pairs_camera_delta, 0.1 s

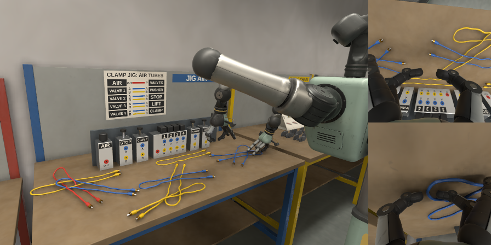R 509 200 1432, -25 88 40, -82 2 -57, 24, tips 0 -21 128, 23 102 129, 0 20 131, -23 102 129. L 156 92 1043, -9 94 32, -83 11 -55, 24, tips 0 22 129, 23 -103 129, 0 -20 130, -23 -103 129. Base. Camera 527, 4 -97 -25

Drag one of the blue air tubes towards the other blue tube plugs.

R: position x=+0 y=+2 z=+0 rotation rx=-0.2 ry=+0.0 rz=+0.1 grip=-8 thumb thumb_x=+0 thumb_y=+4 thumb_z=+1 index index_x=+0 index_y=+0 index_z=+0 middle middle_x=+0 middle_y=-5 middle_z=+0 ring ring_x=+0 ring_y=+0 ring_z=+0 | L: position x=+0 y=+0 z=+0 rotation rx=-0.1 ry=+0.0 rz=+0.0 grip=-1 thumb thumb_x=+0 thumb_y=+0 thumb_z=+0 index index_x=+0 index_y=+0 index_z=+0 middle middle_x=+0 middle_y=+0 middle_z=+0 ring ring_x=+0 ring_y=+0 ring_z=+0 | base forward=+0 left=+0 turn_left=+0.0
